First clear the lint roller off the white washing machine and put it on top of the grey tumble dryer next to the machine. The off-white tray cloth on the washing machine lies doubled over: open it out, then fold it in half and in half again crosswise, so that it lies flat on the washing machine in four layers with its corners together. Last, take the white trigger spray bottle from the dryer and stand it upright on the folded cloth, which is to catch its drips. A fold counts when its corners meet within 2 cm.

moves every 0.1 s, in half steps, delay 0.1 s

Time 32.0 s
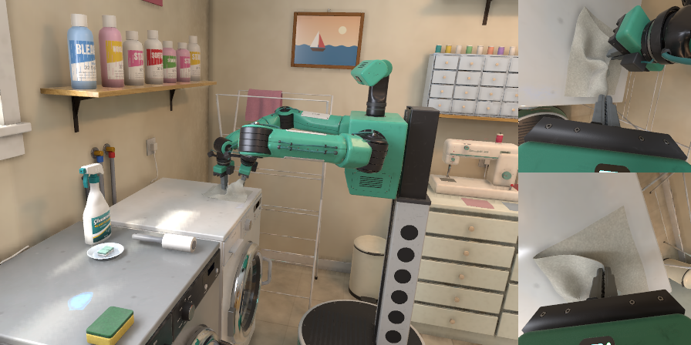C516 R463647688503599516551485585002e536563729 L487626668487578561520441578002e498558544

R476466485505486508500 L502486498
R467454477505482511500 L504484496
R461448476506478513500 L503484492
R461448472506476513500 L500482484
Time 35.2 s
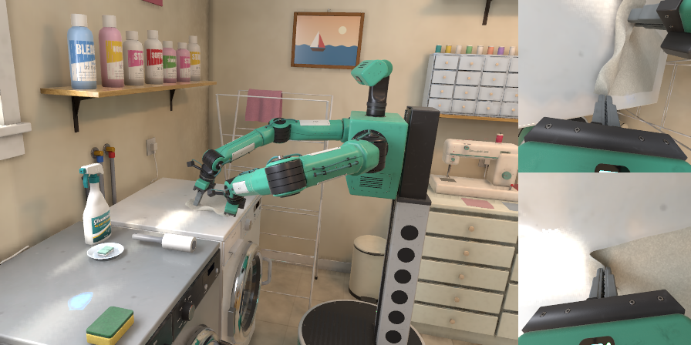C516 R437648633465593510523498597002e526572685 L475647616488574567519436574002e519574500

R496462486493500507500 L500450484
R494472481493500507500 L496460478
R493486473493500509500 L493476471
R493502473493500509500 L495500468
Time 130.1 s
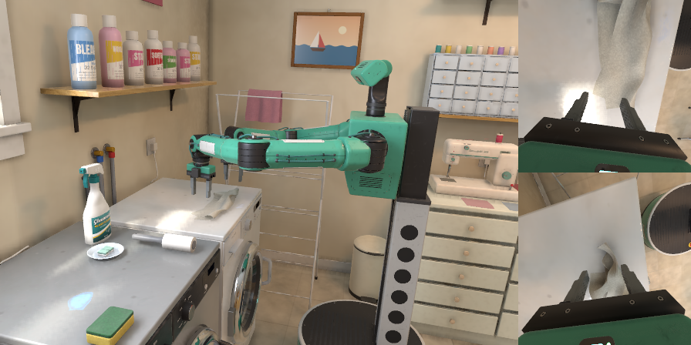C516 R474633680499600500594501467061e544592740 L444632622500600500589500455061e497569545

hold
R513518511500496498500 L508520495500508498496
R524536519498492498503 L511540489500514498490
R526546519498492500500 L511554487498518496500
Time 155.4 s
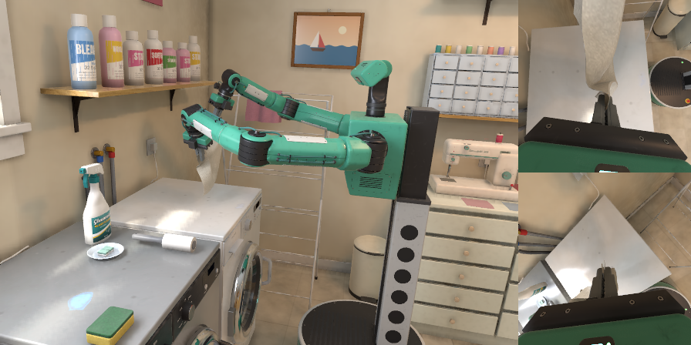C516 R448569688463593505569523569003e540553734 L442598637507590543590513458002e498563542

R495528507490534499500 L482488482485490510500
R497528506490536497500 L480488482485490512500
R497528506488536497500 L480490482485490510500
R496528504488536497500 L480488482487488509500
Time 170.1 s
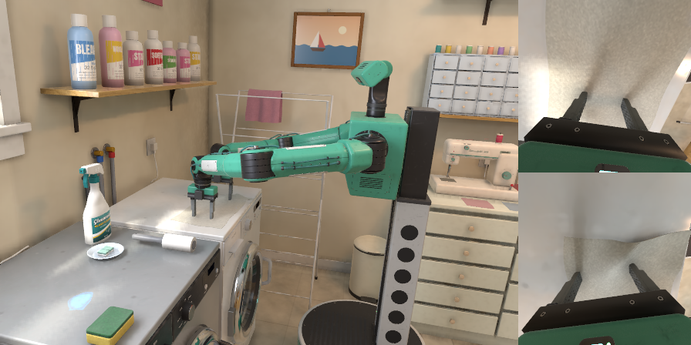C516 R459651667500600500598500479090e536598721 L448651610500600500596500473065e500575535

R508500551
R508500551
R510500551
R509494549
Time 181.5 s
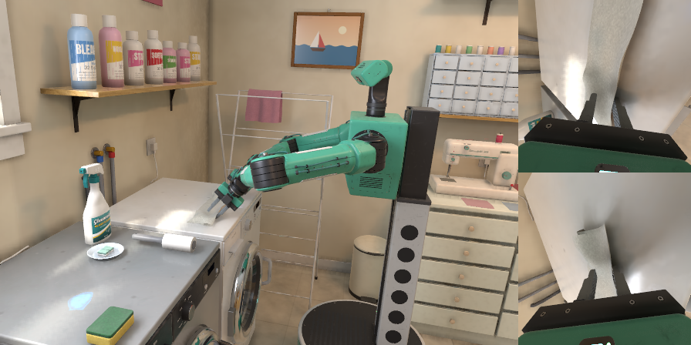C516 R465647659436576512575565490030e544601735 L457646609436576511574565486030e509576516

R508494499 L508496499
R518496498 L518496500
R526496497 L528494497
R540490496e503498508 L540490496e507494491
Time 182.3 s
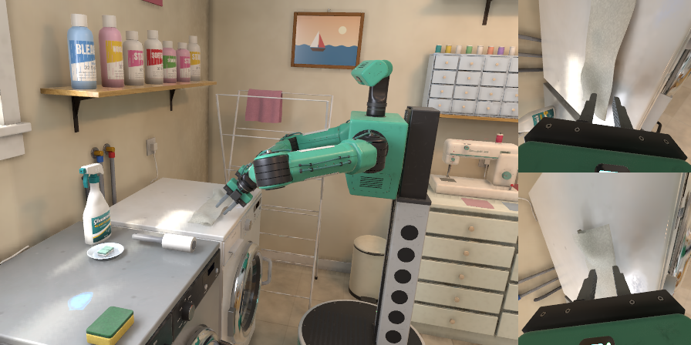C516 R474641657435575512575566490030e545599737 L465640607435575511574566486030e511573512

R479462494485496488506 L483460490505482491504
R481474492478492482500 L485474492507474489500
R485488492474490479506 L491488493509470487500
R485494492471492477500 L493492493511466487503
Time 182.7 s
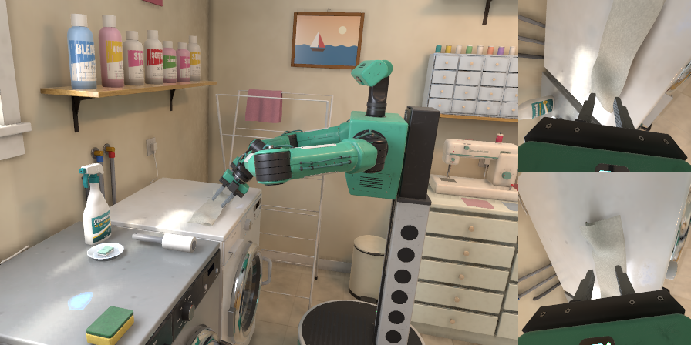C516 R470634656444583499582555486045e544596738 L462633605440580505580560501034e511569512

R483496492471492477506 L493494495511466487505
R481498490471490477500 L491498495510466485500
R481500490471490477505 L489498493510466485503e488498517
R481498490471492477500 L489498493509466487500e490498515
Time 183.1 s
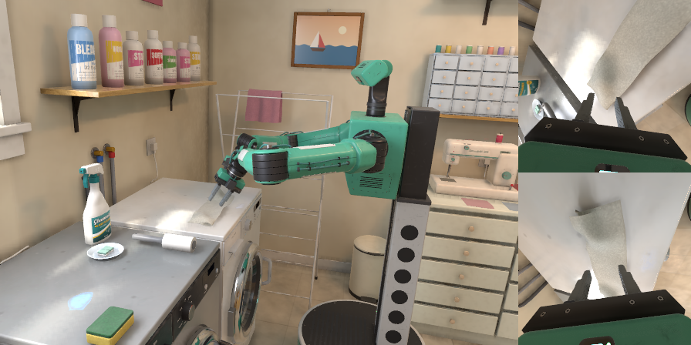C516 R465633653461589477592536482056e545598738 L460633603449586497582550527042e509570514

R481498488471492477506 L489498493509466487500e490504517
R479498488471492477500 L489500493510466485500e490502515
R479498490471492477506 L487500493511468487505e493502511
R481496490472490479500 L487498495511468487500
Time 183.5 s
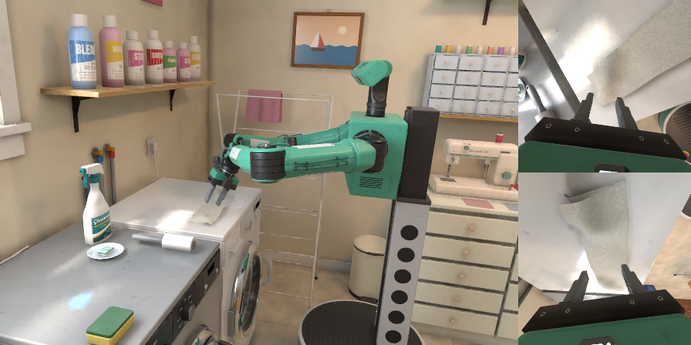C516 R460633651479587456597514482068e544601734 L457633602460591492577538551047e508570517

R483496492474492481500 L489500495510466485503
R491496495485496488500 L489500495509466487500
L489500495509466487500
L489498495511468487500
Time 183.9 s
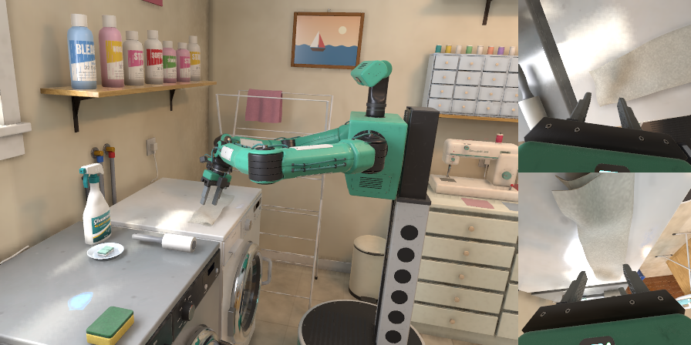C516 R457633649492581442599500486068e541603728 L454633600473596490564526572050e506571520

L487498495511468487505
L487500495510466485500
L488500497510466485503
L488498497511468487500
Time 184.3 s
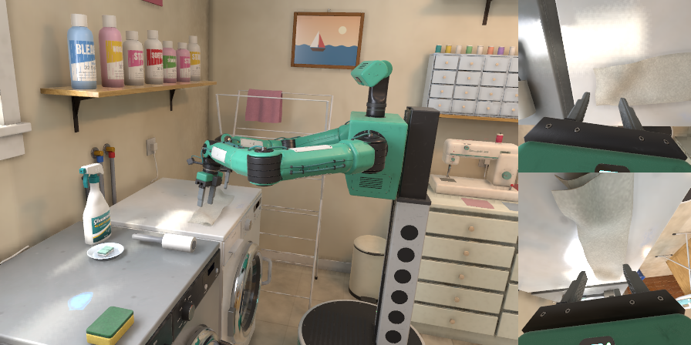C516 R457633649492581442599500486068e541603728 L450634599486599493546513588058e505573522

L490498497509468487500
L490498497509466487500e492502517
L490498497509470487500
L494498499507482493500
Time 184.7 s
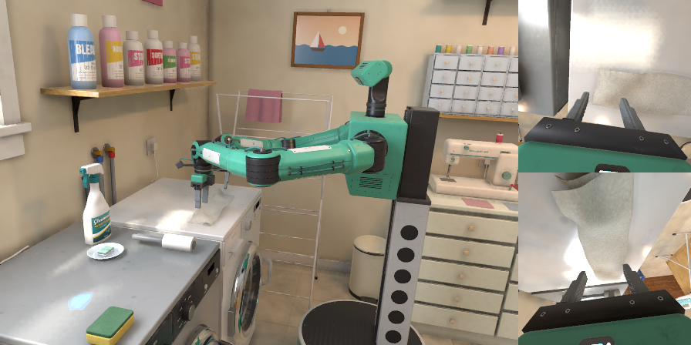C516 R457633649492581442599500486068e541603728 L447634598498600498523502597058e504574524

L500500500502494498503
hold
L502496502
hold
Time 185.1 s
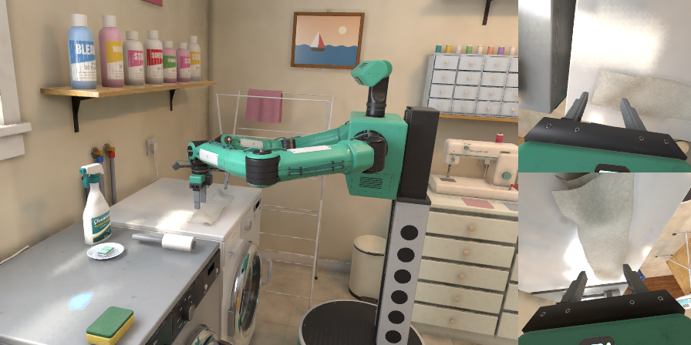C516 R457633649492581442599500486068e541603728 L447634598501600500518500598061e504575524

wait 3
R501518490500500500497 L506516499502500500500
R502536480500502500500 L508538497504502500500
R503548474500502500496 L508552495504504502500
R502546478500502502500 L508552495
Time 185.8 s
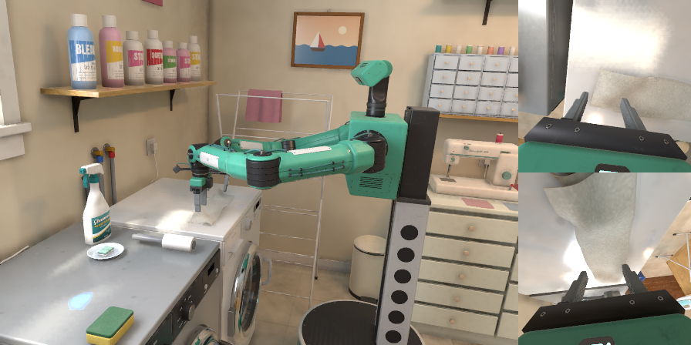C516 R457637647491581442599500485065e541605726 L447638598501600501519499598061e505577523

R502538486 L508544497502502500500
R504530496 L506532499
R504524500 L504524500
R504522502 L502520500
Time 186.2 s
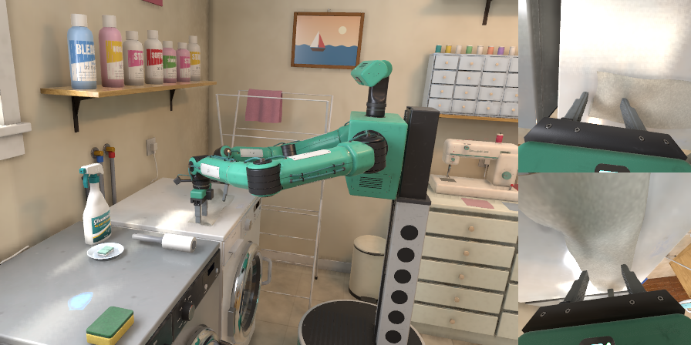C516 R457647643490581442599500484061e542609724 L448648597501600503521497598061e506582522

R502514502 L502510502
hold
hold
hold
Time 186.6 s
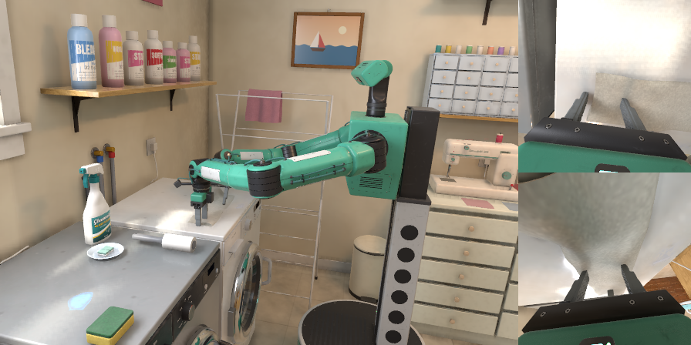C516 R457650643490581442599501484061e542610723 L448651597500600503521497598061e506583522

R504500518
R508500535 L502504500
R509500547
R509500549
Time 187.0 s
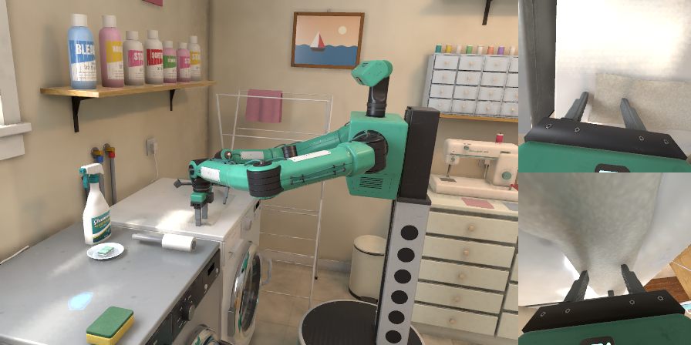C516 R458650647490581442599501484061e544611726 L448651597500600504521496598061e506583522

R509500549
R509500549
R509500549
R509500549
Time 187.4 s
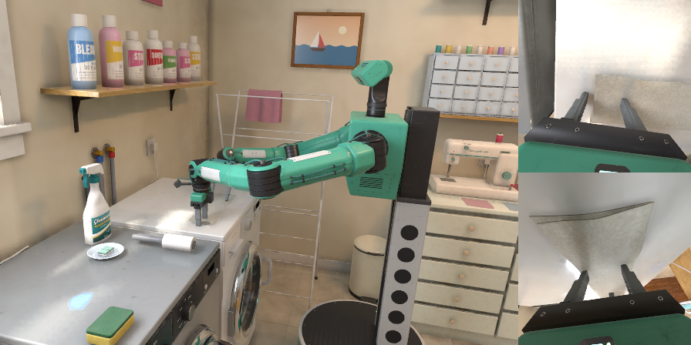C516 R459650657490581442599501484061e547611732 L448651597500600504521496598062e506583522

R509500549
R509500549
R509500547
R509500549
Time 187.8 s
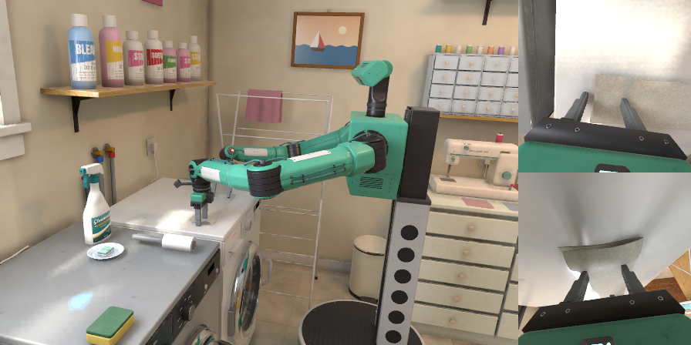C516 R461650667490581442599501484061e551611738 L448651597500600504521496598062e506583522

R511500547
R509500549
R509500547
R509496545
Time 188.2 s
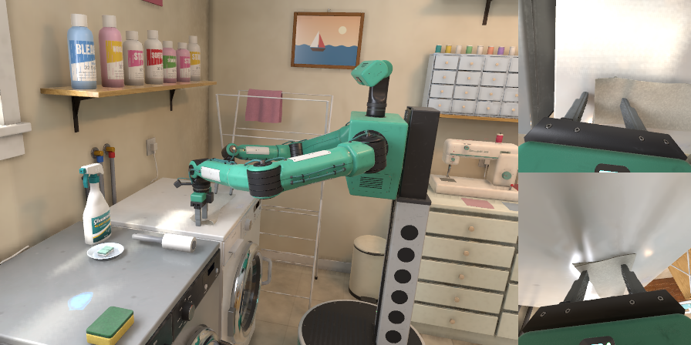C516 R463650677490581442599501484061e555610744 L448651597500600504521496598062e506583522

R507470529
R501440510500500500500
R496426478
R493430454
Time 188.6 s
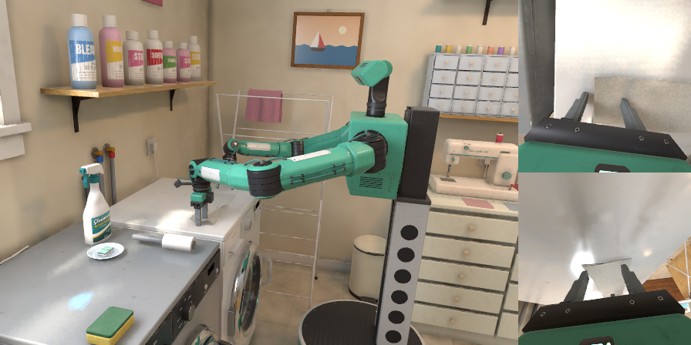C516 R463643684490581442599501484061e556607748 L448651597500600504521496598061e506583522

R493444453
R497464468
R498482484
hold
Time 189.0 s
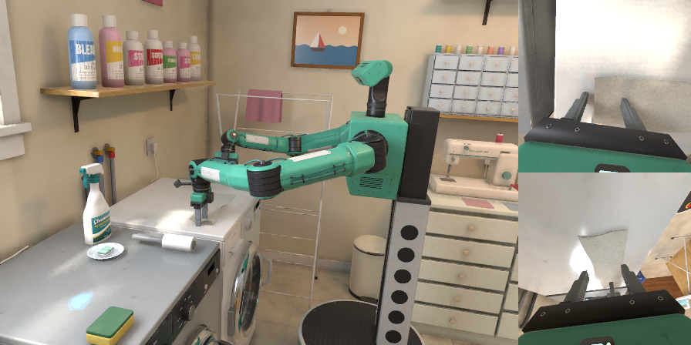C516 R462632675490581442599500484061e551602745 L448651597500600504521496598062e506583522

R502500500
hold
hold
hold
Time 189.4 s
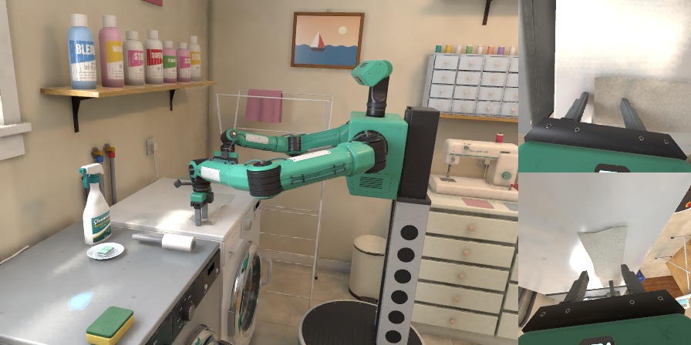C516 R462631674490581442599500484061e551602744 L448651597500600504521496598062e506583522

R502498500
R500498498
hold
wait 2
R498506480
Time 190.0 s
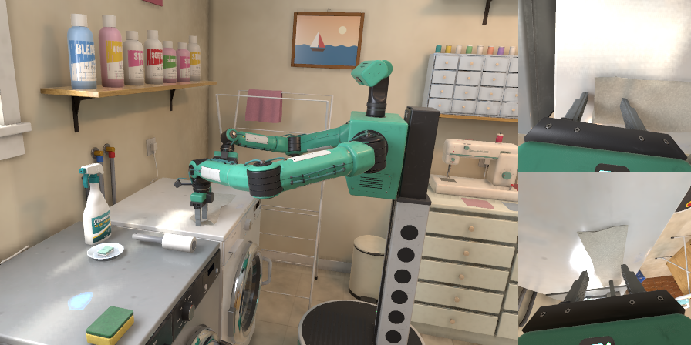C516 R461631674490581442599500484061e551602744 L448651597500600504521496598061e506583522

R495514454500502500500
R490522429500504500500
R486528413500504500500 L504502500498500500490
R486532405500504500500 L504502504
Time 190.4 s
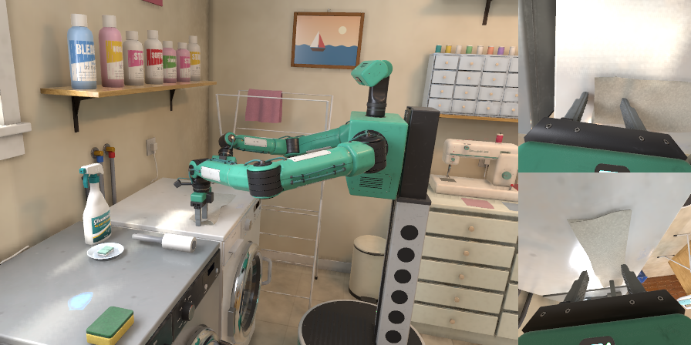C516 R459635663490581442598500482061e548603739 L448651597500600504521496598061e506583522

R484530407500504500500 L505502508498500500488e493496513
R487528419500504500500 L505502511
R491528439500504502500 L505502511498500500490
R496528462 L506502513
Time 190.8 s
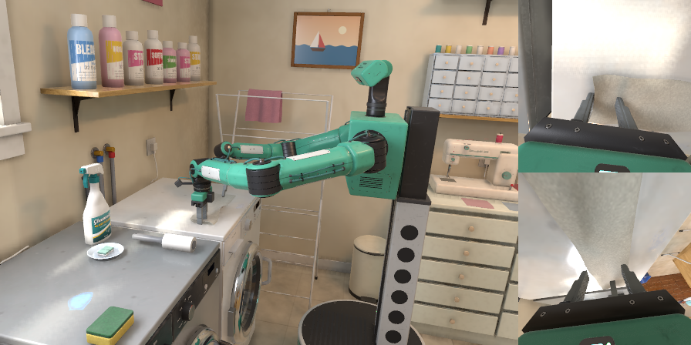C516 R456642644489581443598500480061e541606726 L448651599500600503521497598033e505582523

R498530482 L506502515496500500490
R501530494 L506502515
R502526500 L504502514498500500490
R502514502 L506500513498500500490
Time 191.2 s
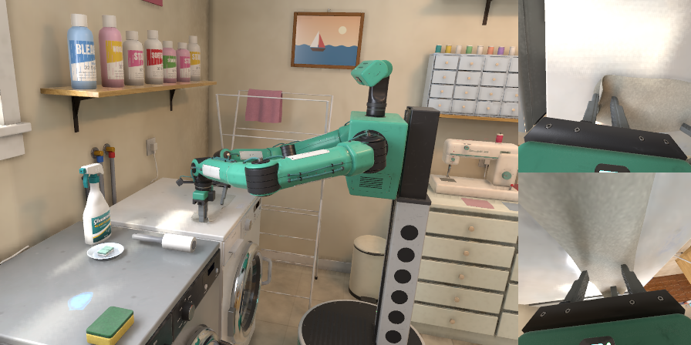C516 R455649639488581443598500479061e541609721 L449650602500600502521498598014e504582525

L505500511498500500494
L506500513498500500494
L503498512498500500495
L503498510
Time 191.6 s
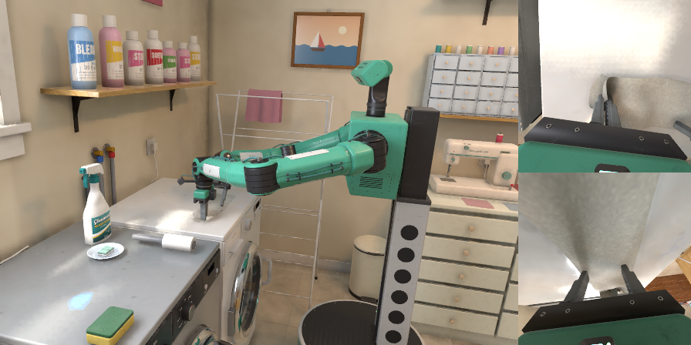C516 R455650639487581442598501479061e541609721 L450650604499600501521500598002e504582527

L502496504
L502494502
L502490502
L502482504
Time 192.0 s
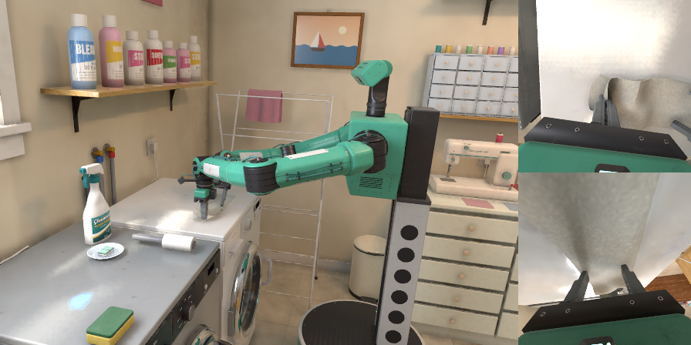C516 R455650639487581442598501479061e541609721 L450650605500600500521500598002e503582528

L502472504
L503468506
L503466506
L503468506
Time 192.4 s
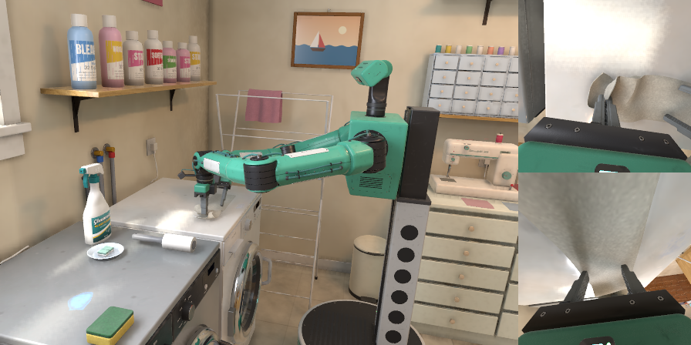C516 R455650639487581442598501479061e541609721 L450644605499600500521500598002e503580528

L503474506
L502484504
hold
hold
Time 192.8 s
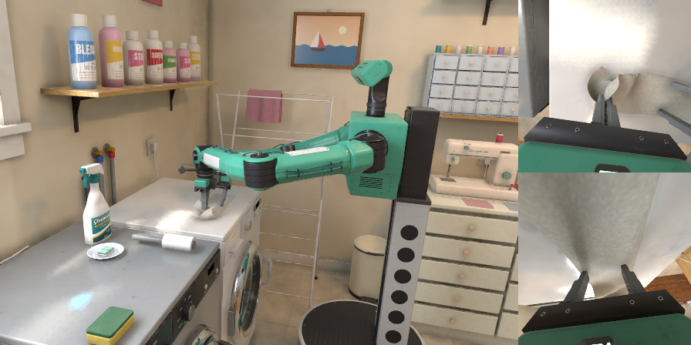C516 R455650639487581442598501479061e541609721 L450640606499600500521500598002e503578528

hold
L503480512e495488511
L504462522e492478517
L507450529
L509450531
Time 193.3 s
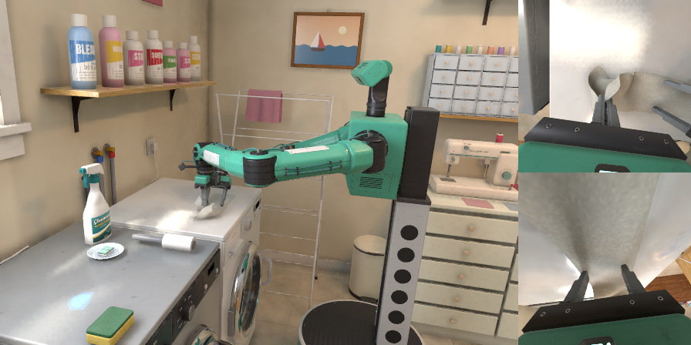C516 R455650639487581442598501479061e541610721 L450636608499600500521500598002e502576530

L508450535
L509454541
L509460547
L509466547
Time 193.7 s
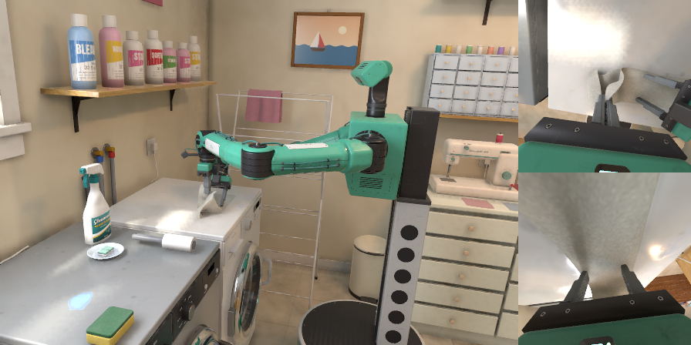C516 R455650639487581442598501479061e541610721 L452625616499600500521500598002e500572535

L509470549
L510472553
L511478549e491488543
L508484537e492488537
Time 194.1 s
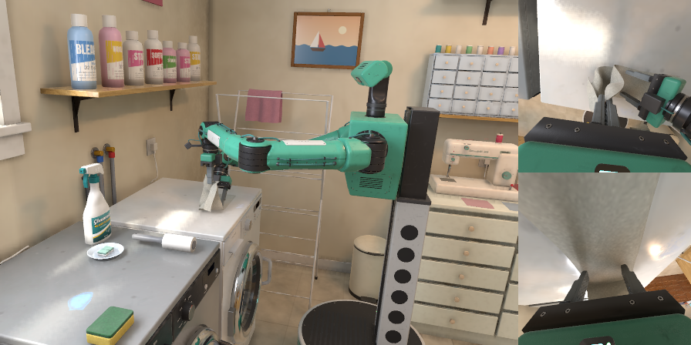C516 R455650639487581442598501479061e541610721 L454619627500600500521500598002e498569544

L506492521
hold
hold
hold
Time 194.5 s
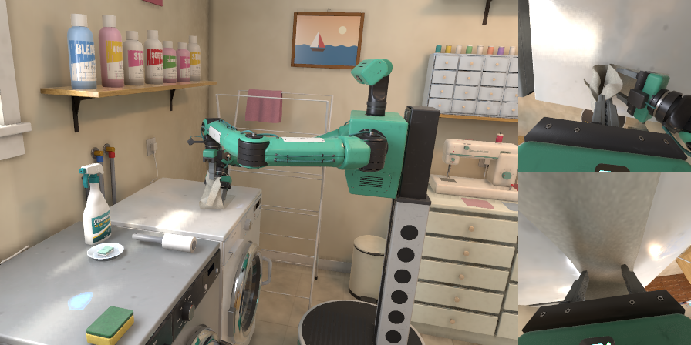C516 R455650639487581442598501479061e541609721 L455617632500600500521500598002e497567548

hold
hold
hold
hold
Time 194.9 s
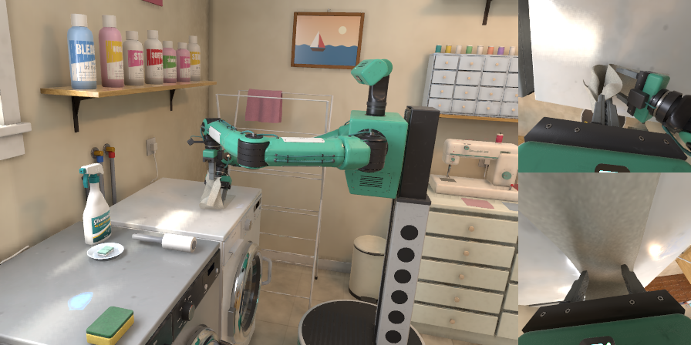C516 R455650640487581442598501479061e541609721 L455617632500600500521500598002e497567548

hold
hold
hold
hold
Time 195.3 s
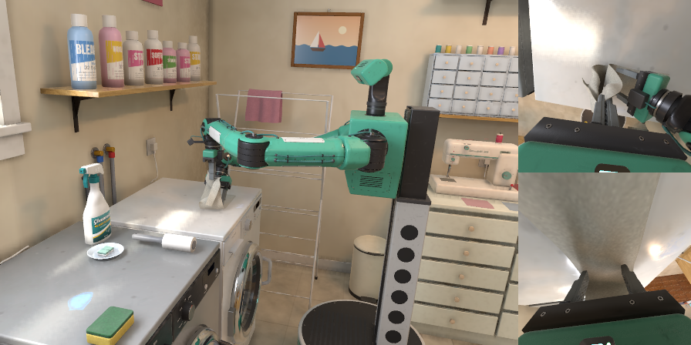C516 R455650640487581442598501479061e541609721 L455617632500600500521500598002e497567548

hold
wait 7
R506486515
R508466533502500500500
R506448556506496501500 L502496502
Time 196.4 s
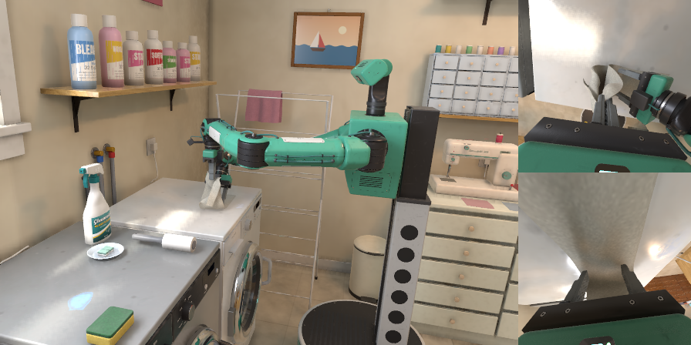C516 R455648642487581443598500479061e541609722 L455617632500600500521500598002e497567548

R504440574512492503500
R499436587516492502500
R498440591516490502500e497458530
R494446595516488502500
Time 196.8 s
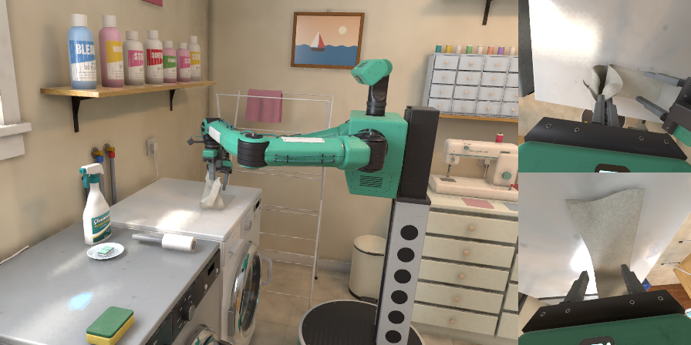C516 R455635658489586450599504484061e542600731 L455617632500600500521500598002e497567548

R489454598518486502500 L502498504
R485460600518484502500 L506498517498500500500
R483468602518482502500 L510498533494500501500
R481472605516482502500 L509498545492500501500
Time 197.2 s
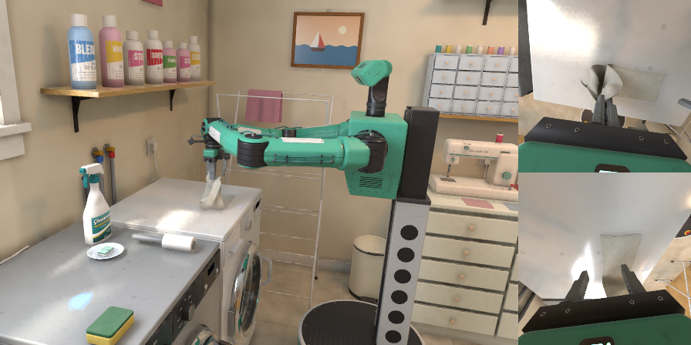C516 R452626680492592461600507497061e542591737 L455617635500600499521501598002e497568550

R480472607516484502500 L509498549492500503500e494492559
R479472605519484504500 L511502547492500503500e496492559
R481472601519482504500 L511504547490500503500e499494564
R481474599518484502500 L511512545488500503500
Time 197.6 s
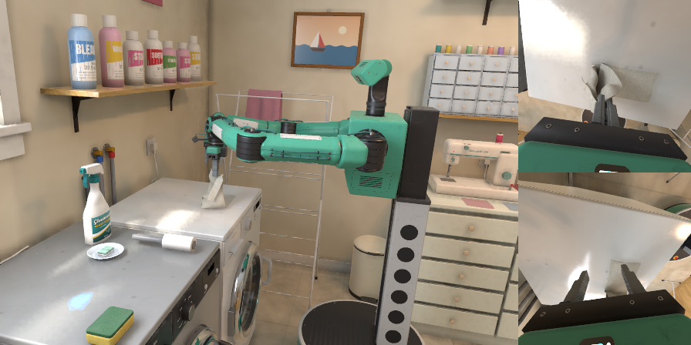C516 R448620704495596472599509511061e541581738 L457618645498600493521508598002e495566561

R480472593518486502500 L509516545486500504500
R486478572514488502500 L509520545486500504500
R493484547510492503500 L511522543486500504500
R498492522 L511528541486500504500
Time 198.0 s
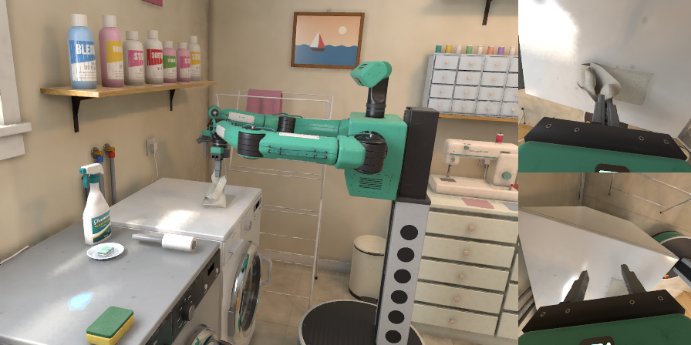C516 R443616722496598482597508522061e539574736 L459622656496598483520518596002e496566576

R501496506502498502500 L510532537486500504500
L508534533486500504500
L507536529485500506500
L507538525486500504500
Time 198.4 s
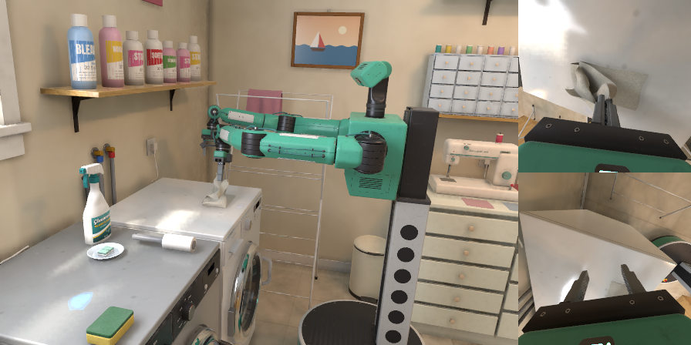C516 R443615724496598483597508524061e539573735 L460629664494596472520529594002e499569591

L506538521486502504500e523520560
L504534516490502503500e518516556
L505532511492500503500
L505534508492500503500
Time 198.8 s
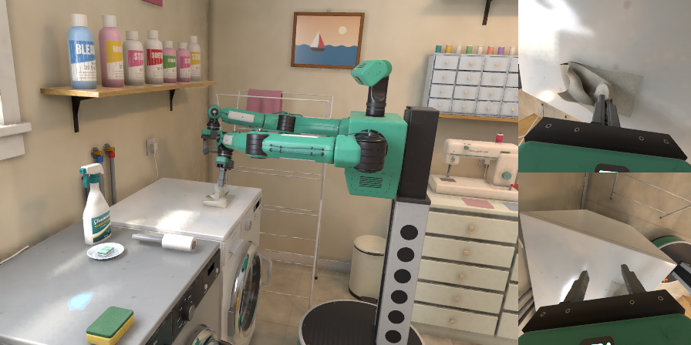C516 R443616724496598483597508524061e539572735 L461638669492593463519538591002e503573603

L503532508492500503500
L505532506494500503500
L504526504494500501500
L504514502
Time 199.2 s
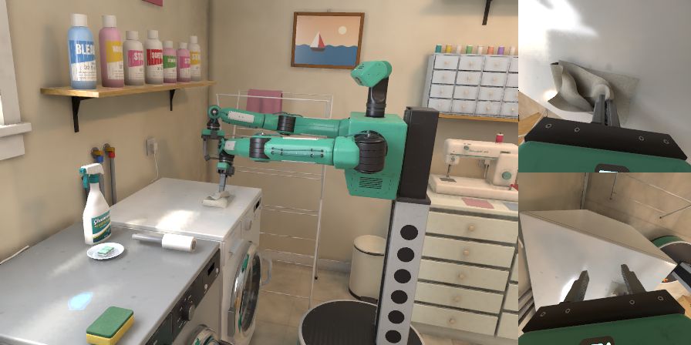C516 R443615724496598483597508524061e539572735 L462646671491590458519543588002e506578609

hold
hold
hold
hold
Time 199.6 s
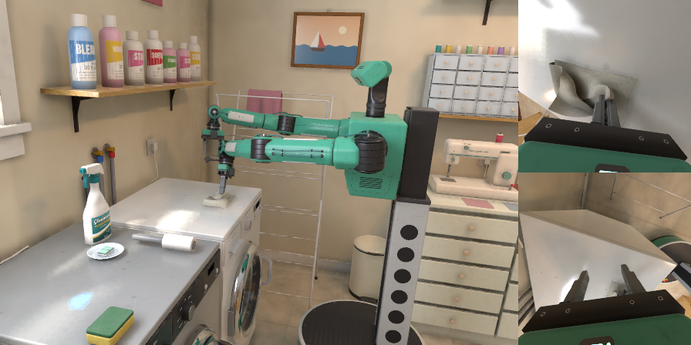C516 R443615724496598483597508524061e539572735 L462647671491590457519544588002e507579611

L502498498
R504496496
R503496494
hold
